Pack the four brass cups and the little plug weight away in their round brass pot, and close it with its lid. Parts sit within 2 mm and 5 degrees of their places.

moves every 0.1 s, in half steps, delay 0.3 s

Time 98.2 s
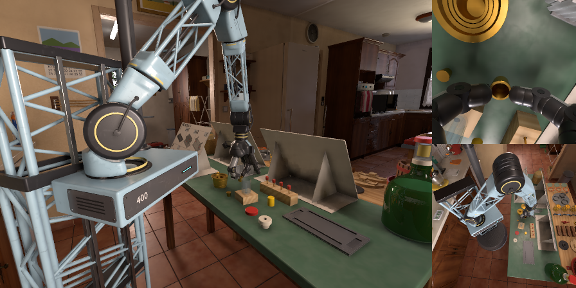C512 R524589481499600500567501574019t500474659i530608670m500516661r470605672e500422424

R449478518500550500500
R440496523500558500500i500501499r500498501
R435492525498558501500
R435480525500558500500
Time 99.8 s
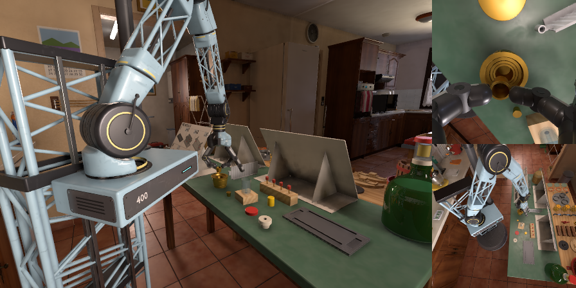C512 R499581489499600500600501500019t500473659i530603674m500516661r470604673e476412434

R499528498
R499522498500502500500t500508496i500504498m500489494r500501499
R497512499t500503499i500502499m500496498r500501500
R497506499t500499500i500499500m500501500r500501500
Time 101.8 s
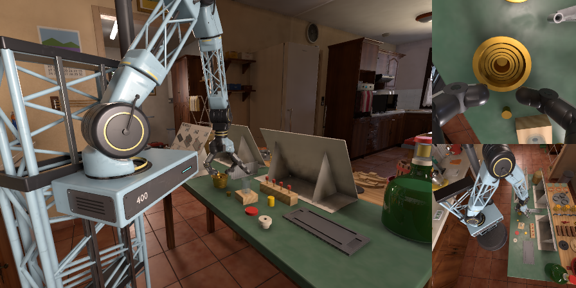C512 R502587481500600500597501524030t500471658i530623658m500524660r470620661e482415433

R519490438500444500500
R516498448500450500500
R512514466498466501500
R505526483498482501500
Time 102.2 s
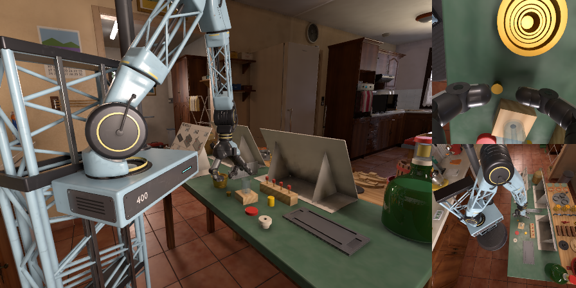C512 R506587467500600500577500564029t500473658i530624657m500524660r470621660e488413423

R501522496
hold
hold
hold
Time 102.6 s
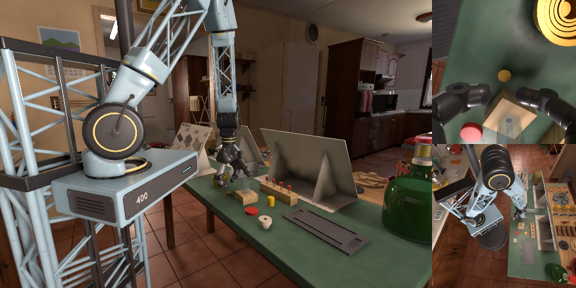C512 R508591461499600500560501580029t500473658i530625657m500524660r470621660e493414418

R502512499
R500526500t500501500m500499500r500504497
R498536501i500499501m500498499
R498536501t500503499i500497503m500495498r500501499
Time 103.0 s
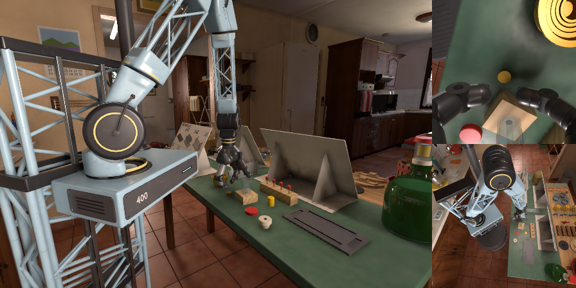C512 R508591461500600500561501579029t500473658i530625657m500524660r470621660e493415419

R496530501t500503500i500500501m500498500r500502498
R499520503t500505500m500496501r500501499
R500510500m500497501
R500502500t500504500m500496501
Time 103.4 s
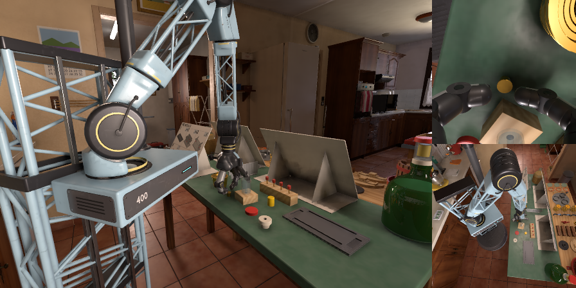C512 R508599461499600499561501579025t500474658i530623658m500522659r470623658e496419425

Rt500504500m500495500
Rt500504500m500495500
R500500500t500499499m500499499
Rt500501498i500498502m500495497r500497503
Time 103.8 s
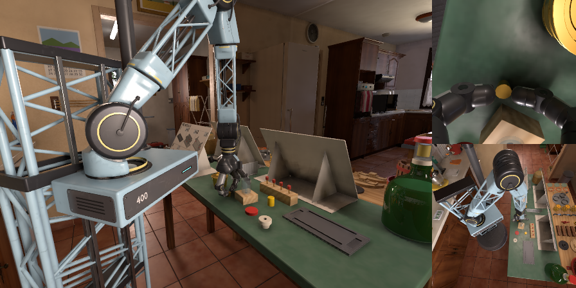C512 R508601462500600499561501579017t500478658i530624657m500518660r470625657e497421429

Ri500496503r500494505
R500500500t500503499i500495504m500495498
R500494500t500503499i500496503
R500486500i500494505r500496503
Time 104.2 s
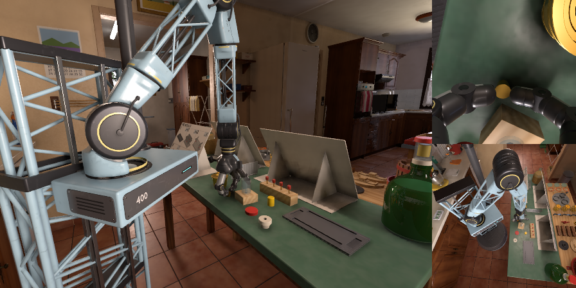C512 R508601462500600499561501579015t500479658i530624658m500516659r470624658e496421429

R501470497t500504499i500494505m500496499r500495504
R501458496i500493505m500495498r500494504
R501460497t500505498i500496503m500494497r500494504
R500470500i500497502m500492497r500495503
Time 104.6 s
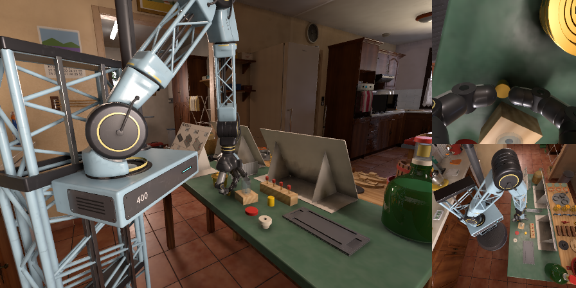C512 R508598462500600499561501579013t500479658i530618663m500515659r470617663e496420427

R501484502t500506497i500495503m500491496r500494504
Rm500490496r500494504
Rt500507497i500495503m500489495r500494504
Rt500508496i500494504m500488494r500495503
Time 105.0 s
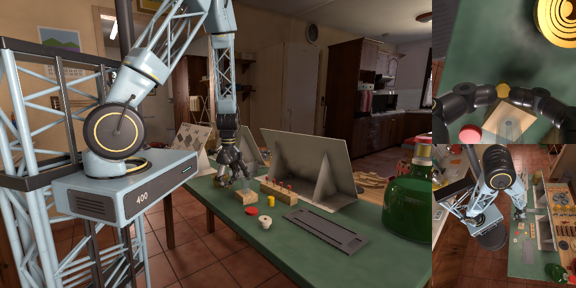C512 R508591462500600500561500579013t500480658i530612667m500516660r470611667e493415420

R500496500i500493504r500495503
R500482500t500509495m500487493r500495502
R499464503500496500500i500496502m500486492r500495502
R494444508500480500500t500510495i500495502r500495502
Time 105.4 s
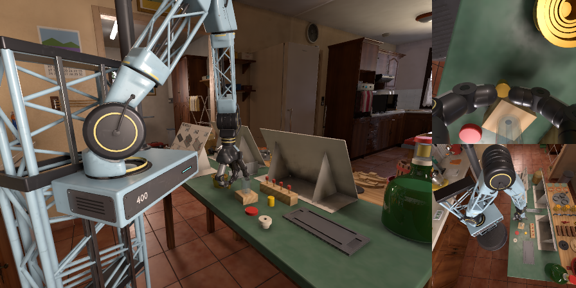C512 R508591462500600499561501579013t500480658i530606671m500515661r470604672e493415419

R491438518501466502500i500495502r500496502e482476443
R489456529501452502500i500495502e499490462
R489482540500444500500e516506490
R485496548500440500500e525514506
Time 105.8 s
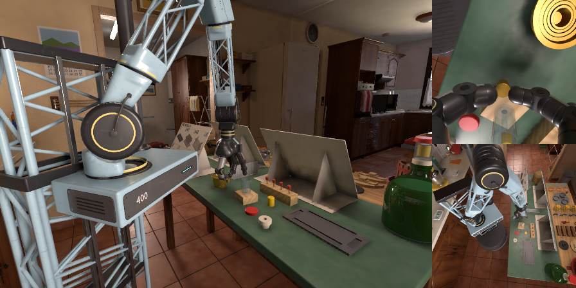C512 R508582463500600500553500585012t500480658i530599674m500515661r470598674e489411413

R483498548501438502500i500498501r500498501e526518508
R483492548501438502500e524516509
R480490552500440500500e524516509
R482490551500440500500
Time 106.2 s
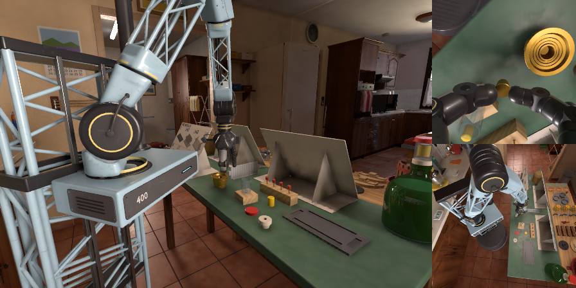C512 R504577472500600499513501599012t500480659i530596675m500515661r470596676e491411409

R483492548500440500500
R485500543502444499500
R488512538502450499500
R493524523500468500500
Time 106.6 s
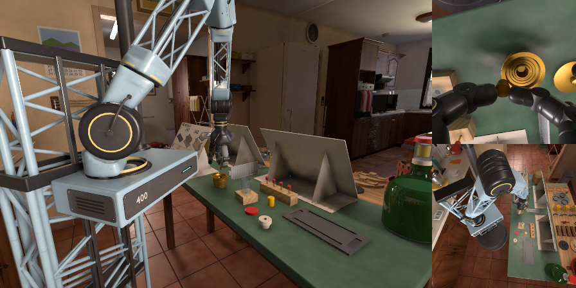C512 R500576483500600499468501595012t500480659i530595676m500515661r470595676e496415411

R498530511501484502500
R499520503
hold
hold
